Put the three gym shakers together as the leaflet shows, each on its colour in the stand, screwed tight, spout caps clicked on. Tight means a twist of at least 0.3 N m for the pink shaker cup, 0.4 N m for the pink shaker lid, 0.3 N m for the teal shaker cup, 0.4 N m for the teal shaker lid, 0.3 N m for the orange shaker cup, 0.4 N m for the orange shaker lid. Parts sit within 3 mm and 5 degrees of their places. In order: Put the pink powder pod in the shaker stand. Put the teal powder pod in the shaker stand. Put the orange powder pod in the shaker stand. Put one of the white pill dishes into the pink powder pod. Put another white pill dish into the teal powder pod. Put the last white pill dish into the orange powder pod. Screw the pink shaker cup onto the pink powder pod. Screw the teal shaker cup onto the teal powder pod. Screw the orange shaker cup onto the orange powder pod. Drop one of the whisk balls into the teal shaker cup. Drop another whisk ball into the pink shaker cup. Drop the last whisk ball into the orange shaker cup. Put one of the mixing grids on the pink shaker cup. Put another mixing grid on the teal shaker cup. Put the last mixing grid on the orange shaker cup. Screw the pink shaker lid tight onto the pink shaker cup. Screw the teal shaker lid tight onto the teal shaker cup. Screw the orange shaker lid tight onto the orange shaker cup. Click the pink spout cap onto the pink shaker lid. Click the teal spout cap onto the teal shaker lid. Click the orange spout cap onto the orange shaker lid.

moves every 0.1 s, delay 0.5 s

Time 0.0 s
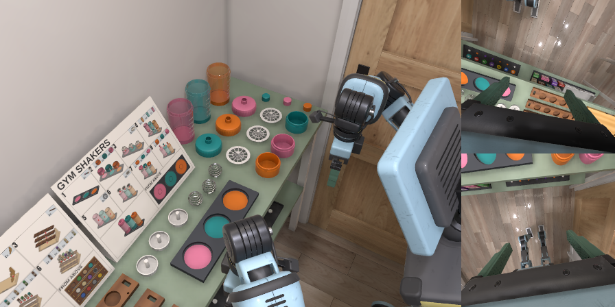C548 R572713430500600500537500593110e611694487 L509714345500600500463500407110e540694283

hold
R500498500 L500498500
R500493500e501493499 L500492500e501493500
R501486500e502485499 L501485500e502485500
R501479499500500501500e504479499 L501479500500500501500e503479499
R501475499e504476498 L501475500e504476500
R501470500e504473496 L501469499e504474502
R501470500501500500500e503473495 L501469499e504474503
R500474500e504476496 L500474500501500501500e504476501
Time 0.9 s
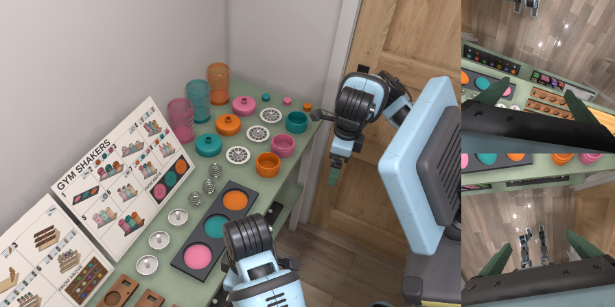C548 R572711430500600500537500593110e612693486 L509712345500600500463500407110e540693283

R500479500500500501500e504478498 L500479500e504479500
R501478500e505478498 L501478500e504478501
R501474500e506475496 L501474500e506474502
R501476499e506476495 L501476500e506475503
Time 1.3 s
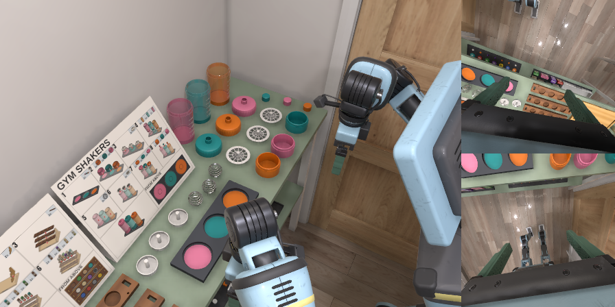C548 R573699430499600500537500593110e613683485 L510700345499600500463500407110e541682284

R501481499e506479496 L500480500e506480502
R500483500e506482496 L500482500e506482502
R500482500e506482495 L500482500e507482502
R500482500e507482494 L500483500e507482503
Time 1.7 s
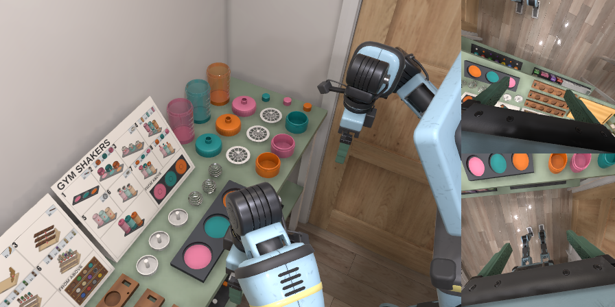C548 R573689430498600500537500593110e615672484 L510689345498600501463500407110e543672284

R500484500e508483494 L500485500e508484504
R499486500e509483492 L499486500e510483506
R498491501500500499500e512484491 L498491501e512483507
R497498502e508491494 L497500501499500499500e508490507
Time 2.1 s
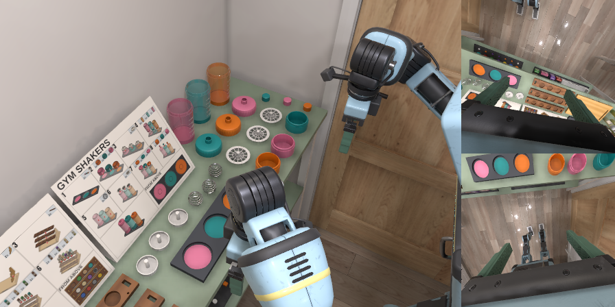C548 R574680430498600500537500593110e618663482 L511680344498600501463500407110e546663285

R496504502499500499500 L497506501499500498500
L497508501
hold
R502495499501500501500
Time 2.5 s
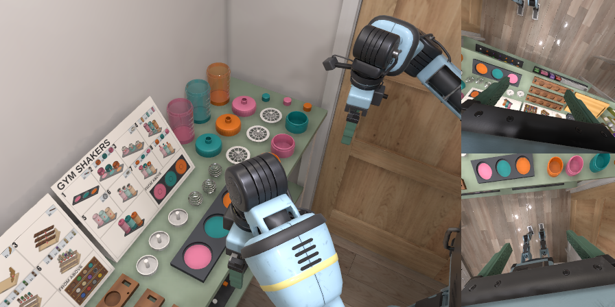C548 R574673430498600500537500593110e621655479 L510673344498600501463500407110e549655287

hold
B502500501
B510502504
B522504508
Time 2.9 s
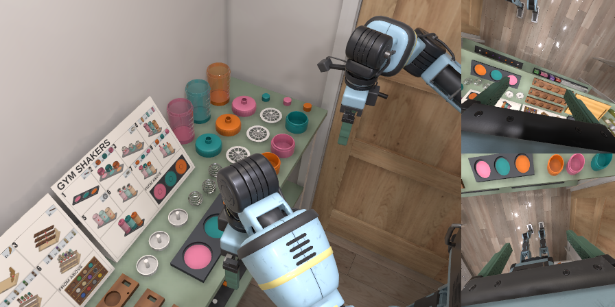C548 R572674431500600499537500593110e623654478 L509676345501600500463500407110e551654290

B534505513
B545507517
B554509520
B559510522
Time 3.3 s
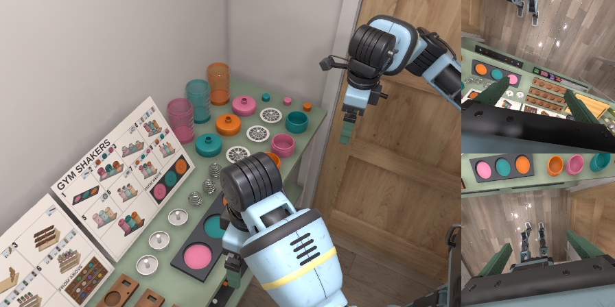C548 R572674430500600500537500593110e622654478 L509675345500600500463500407110e551653290

B562511524
B564511525
B563511524
B559510522
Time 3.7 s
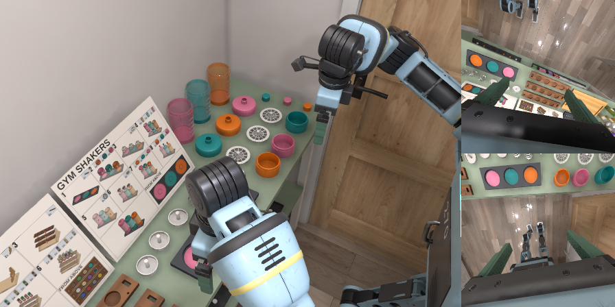C548 R554674430500600500533500594110e605654479 L494675342500600500467500406110e541653289

B553509520
B545507517
B535506513
B524504509
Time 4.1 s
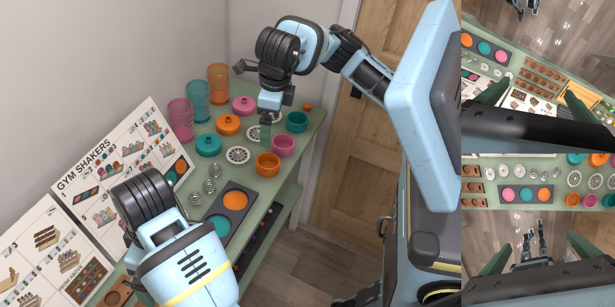C548 R521674428500600500526500597110e570653481 L469675336500600500474500403110e519653286

B511502505
hold
hold
hold
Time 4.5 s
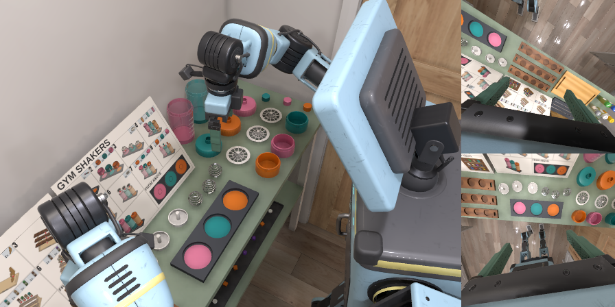C548 R495674425500600500521500598110e540654480 L448675330500600500480500402110e501653283

R499500500
hold
hold
hold
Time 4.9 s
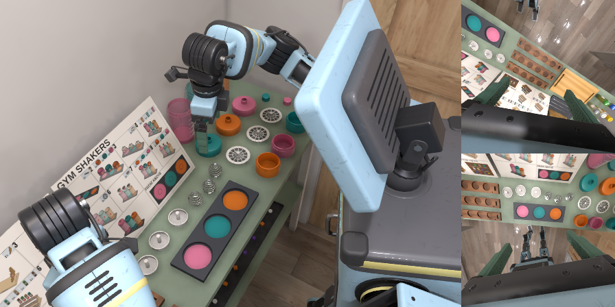C548 R491674424500600500519500598110e531654479 L444675328500600500481500402110e496653281

hold
hold
R506510509500503500500e511498513 L503507511506497498486e500502497
R514521520500506500500e524496526 L508514524513493495500e501504494
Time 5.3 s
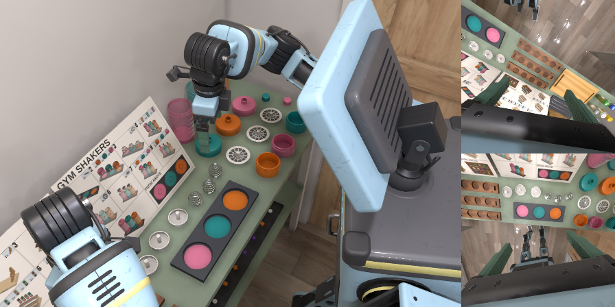C548 R491674424500600500519500598110e532654480 L444675328500600500481500402110e496653281

R520528529500509500500e534496534 L517519540520487490500e501507491
R523532533500510500500e537501535 L523520552525483485500e499516490
R526539537499512500500e538515537 L527522559528479479500e495528491
R527542539499513500500e539524536 L527518560528477475500e495533490
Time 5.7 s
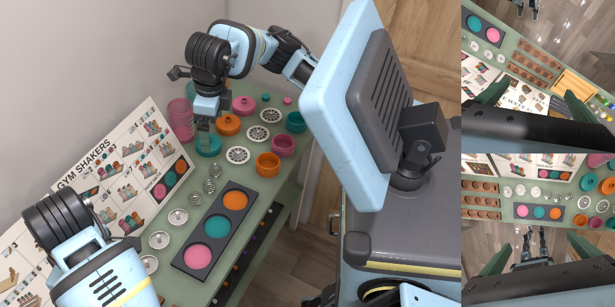C548 R491674424500600500520500598110e532653480 L445675329500600501481501402110e496653281

R528543541500513499500e542527533 L528512560526476472500e496533492
R528543541500513499500e544527529 L527509557524477470500e497534494
R529542541500513500500e549526525 L524507555522476468500e499534495
R529543541500513500500 L519510551520476466500e500534496
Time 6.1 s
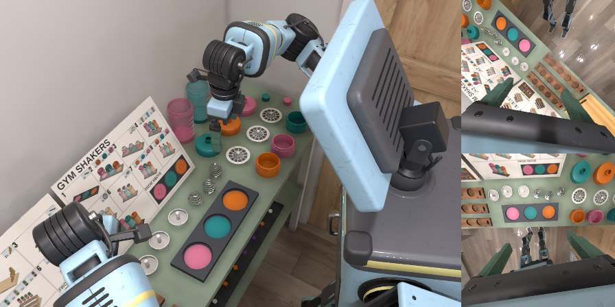C548 R500687437500600500533500594110e544653493 L452683347513594533504532405096e496657278

R528542541500513500500 L515514549518475466500
R528542540500513500500 L511520545516474466500
R529542540501513500500 L507529541514473467500
R530543540501513500500 L503539536512471468500
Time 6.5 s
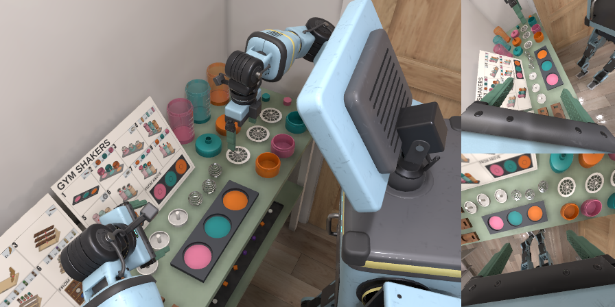C548 R512706454500600500551500586110e562664507 L464689372528565570552551432096e494671275

R529543540500513499500 L502548529509470471500
R527541539500513500500 L503553520507471475500
R527541539500513500500 L505558511504472479500
R526540538500512500500 L507559502501473484500e495499512
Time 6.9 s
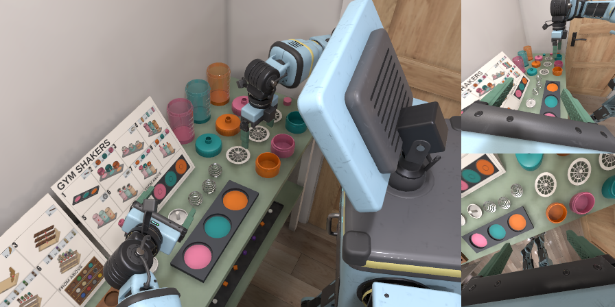C548 R524724472500600499567501574110e585675515 L469696392521532592591527470096e495685274

R525538537501512500500 L511560492498473488500
R524535534501511500500 L515562484496474492500
R520530528500509500500 L518557475494475496500
R517525523500508500500 L523553468492476498500
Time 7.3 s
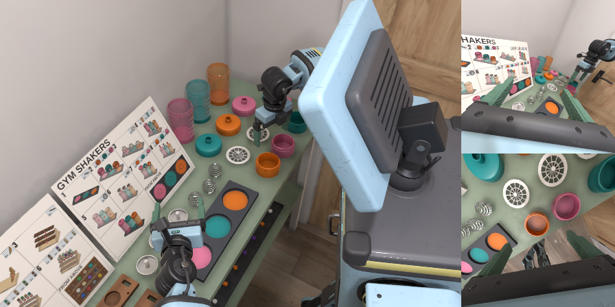C548 R536743489500600499580500560110e607680515 L470717404489517598598488513096e495695275

R510515515 L526545461491477502500
L528537456491479505500e514534498
L529528452490481506500e516530495
L529519451490483508500e518528492
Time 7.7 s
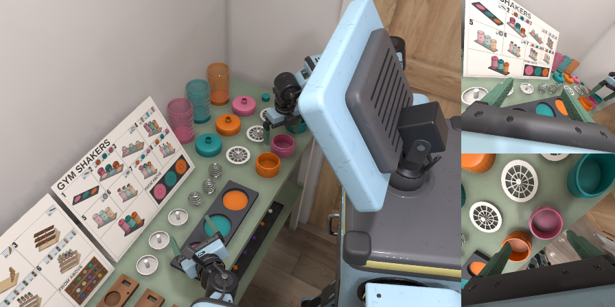C548 R548760506500600499590500544110e620681512 L477745398452525584581474553096e495702281

L523510458491486508500e516522492
R500501500500501500500 L515504470494490506500e511515494
L508501483497495503500
R500500500500500500500 L502500494499498501500
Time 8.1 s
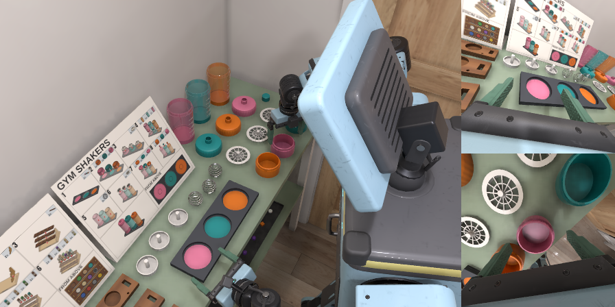C548 R550764510500600499591500541110e622681511 L488761382430532564563484576096e499712280

hold
hold
hold
R497501498500500500494
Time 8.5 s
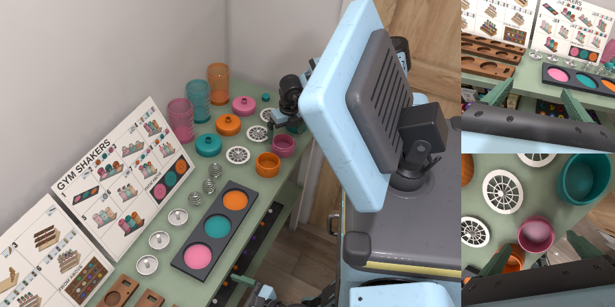C548 R550764510500600500592500540110e622681511 L497765366418532547549499587096e506722277

R495504497
R497511497
R499518499
R500523500
R500523500
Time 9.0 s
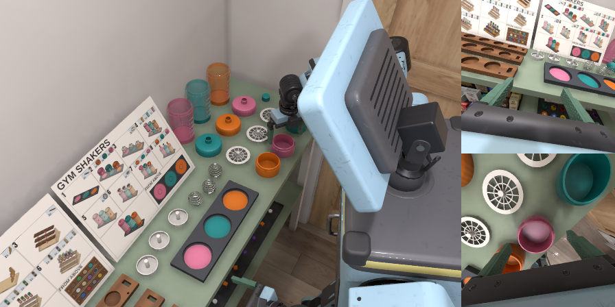C548 R550764510500600500591500540110e622681511 L497765365417531546549499587096e506722277

R500514500
L500500500
R501500500
hold
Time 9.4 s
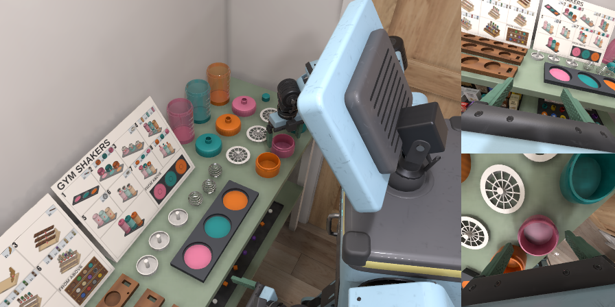C548 R549769508500600500591500540104e619681512 L497765365417531546549499587096e506722277

hold
hold
R500500500500500500468
hold
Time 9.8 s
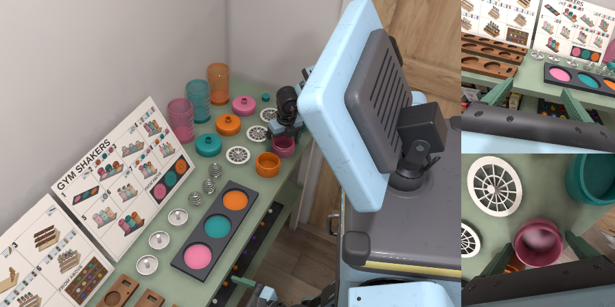C548 R549775509500600500592500540104e616682513 L497765365417531546549499587096e506722277

hold
hold
hold
hold
R499493499
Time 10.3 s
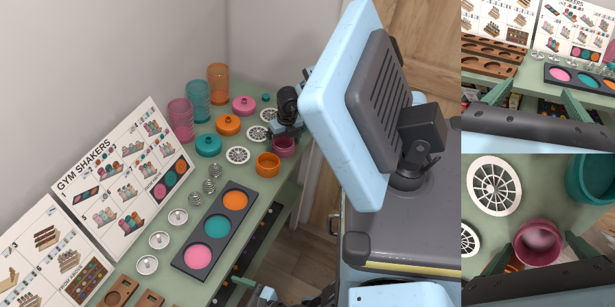C548 R549775509500600500591500540101e616681513 L497765365417531546549499587096e506722277

R499482498e509500498
R496467494e512502496
R491455486
R485453475
R475453464
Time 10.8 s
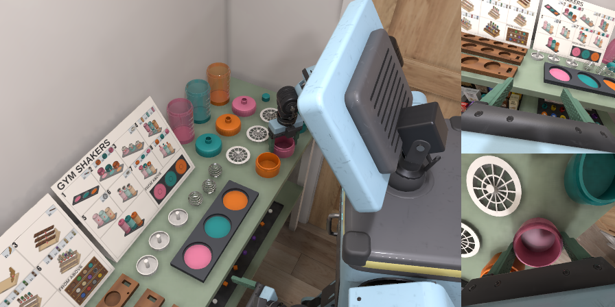C548 R549775509500600500592500540084e616681513 L497765365417531546549499587096e506722277

R470466455
R466478451
R464486448
R464492446e436495503
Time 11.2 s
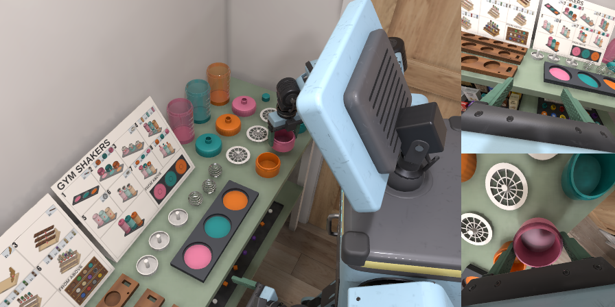C548 R547763506500600500591500540084e620682512 L497766365417532546549499587096e506723277

R465498446e435495498
R464501446e432497492
R465507445e430502485
R463508445e432503479
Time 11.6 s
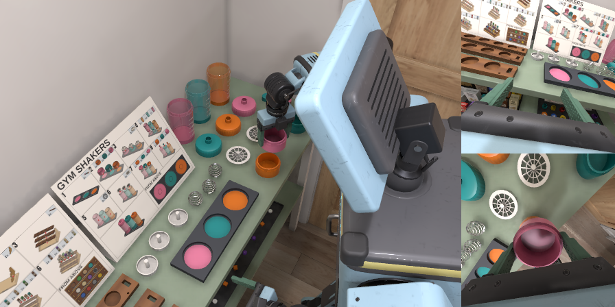C548 R535747488500600500592500540084e607681515 L497765365417531546549499587096e506723277

R464509446e435504472
R464511447e439506468
R464511448e444507464
R465512447e449509459
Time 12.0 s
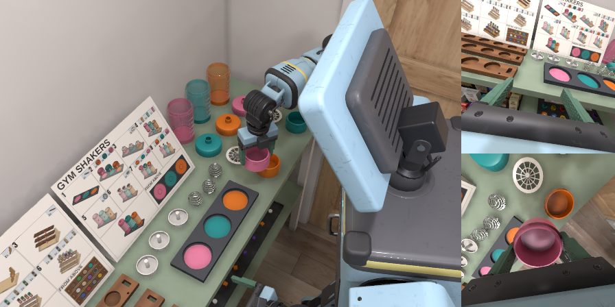C548 R520745465500600500592500540084e578680514 L497765365417531546549499587096e506722277

R465513448e454510456
R464515448e458511453
R465519450e463514451
R467520452e470514451
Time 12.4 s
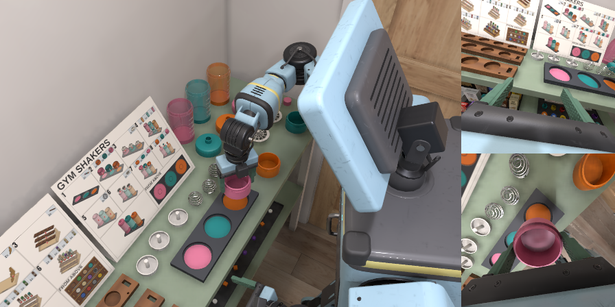C548 R505749441501600500592499540084e550682502 L497765365417531546549499587096e506722277

R474521462
R483521477
R491517490
R496508497
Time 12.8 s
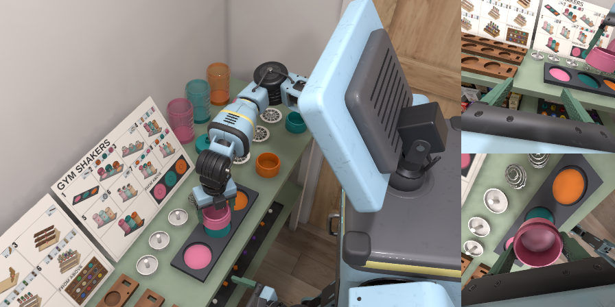C548 R490755418501600500592499540084e529686483 L497765365417532546549499587096e506723277

hold
hold
hold
hold
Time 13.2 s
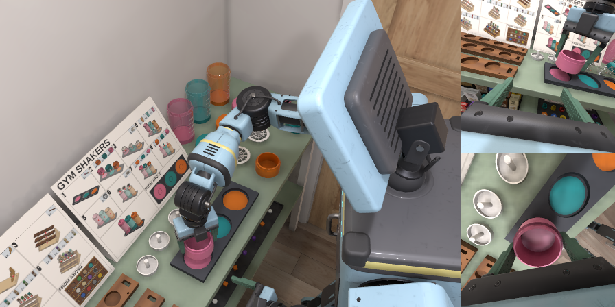C548 R479764401501600500592499540084e519692465 L497765365417531546549499587096e506722277

R500502499
R500505497
R501510497
R500514499
R500514501
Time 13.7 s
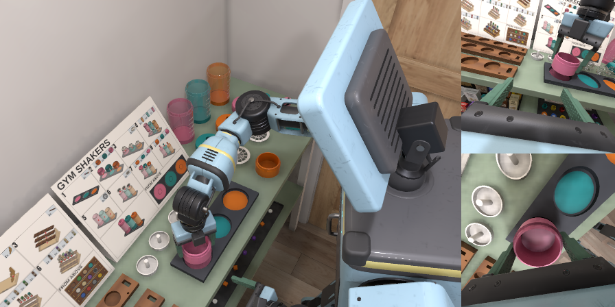C548 R478766400500600500592500540084e519693464 L497765365417531546549499587096e506722277

R501511501
R501506500
R500502500
hold
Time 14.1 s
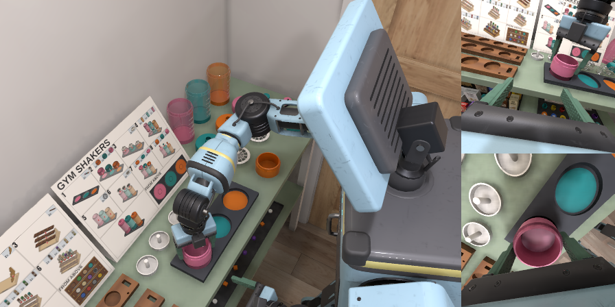C548 R478769400500600500591500540084e519695462 L497765365417531546549499587096e506722277

hold
R500501500500500500520
hold
hold
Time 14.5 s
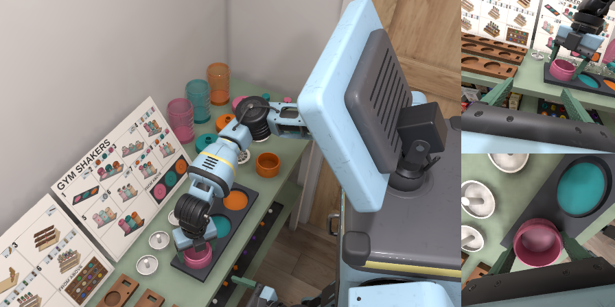C548 R478773400500600500592500540084e519697462 L497765365417531546549499587096e506722277

hold
R500493500
R500482500
R501469503
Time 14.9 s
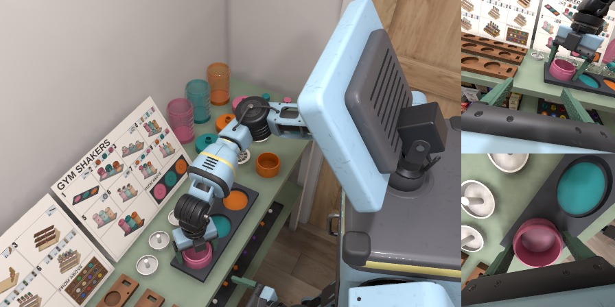C548 R478773400500600500592500540101e519697462 L497765365417531546549499587096e506722277

R504459506
R510456515
R519462527
R525472539500501500500
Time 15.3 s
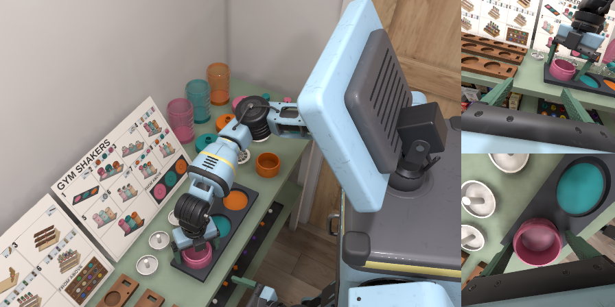C548 R478771400500600500591500540104e519697462 L497765365417531546549499587096e506722277

R530481548
R533490553500501499500
R534497554500501499500e543494546
R534502553e547496543
